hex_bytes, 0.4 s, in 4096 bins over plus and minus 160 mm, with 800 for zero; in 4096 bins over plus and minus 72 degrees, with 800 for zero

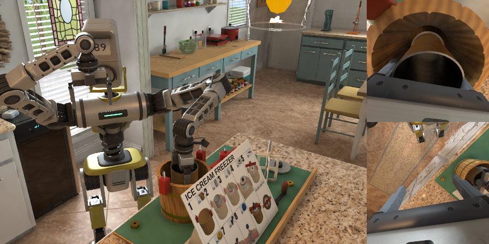R -318 398 1043, 0 100 0, 94 0 33, 110. L 2 679 989, 0 100 0, 20 0 -98, 99. Base. Camera 824, 0 41 91, 100 0 0

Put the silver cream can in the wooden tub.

8008008008008008000007FD7FE8848008008002FC800800800
